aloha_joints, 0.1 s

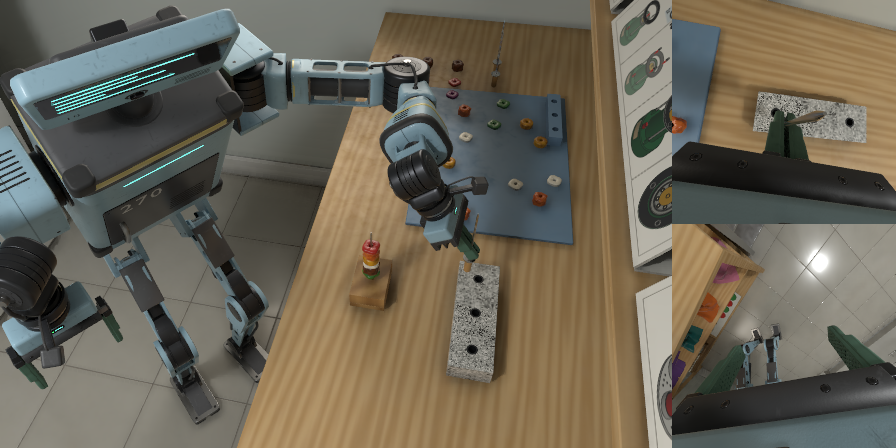R joints 4 133 39 112 128 -81 43, 431 -291 243, 0 0 -100, 0 -100 0, 110. L joints 115 53 -79 99 -125 91 77, 623 369 134, 47 32 -82, 56 -83 0, 3. Torso joints 381. Base. Camera 1048 -246 1055, -53 38 -76, 62 78 -4
[2.008, 0.927, -1.377, 1.735, -2.185, 1.594, 1.347, 0.03, 0.068, 2.318, 0.685, 1.963, 2.226, -1.420, 0.755, 1.00, 0.381, 0.000, 0.000, 0.000]

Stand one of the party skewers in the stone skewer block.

[2.006, 0.798, -1.380, 1.645, -2.209, 1.568, 1.313, 0.00, 0.067, 2.317, 0.685, 1.963, 2.226, -1.420, 0.755, 1.00, 0.381, 0.000, 0.000, 0.000]
